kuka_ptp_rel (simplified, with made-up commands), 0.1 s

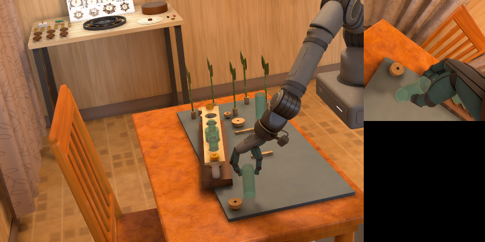R joints -51 51 -12 86 136 -32 -84, 508 297 94, 0 1 -100, 97 -26 0, 31, tips 13 17 105, 18 60 106, 3 60 105. Torso joints 573. Base. Camera 752 1483 845, -6 -90 -43, -99 12 -11

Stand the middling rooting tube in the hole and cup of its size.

PTP_REL {A1 0.00, A2 0.04, A3 0.02, A4 -0.06, A5 0.01, A6 -0.04, A7 -0.01}
GRIP(14.4)
SET_thumb({thumb_x 0.0, thumb_y -4.1, thumb_z -0.9})
SET_index({index_x 0.0, index_y 3.5, index_z 0.1})
SET_middle({middle_x 0.0, middle_y -1.6, middle_z 0.0})
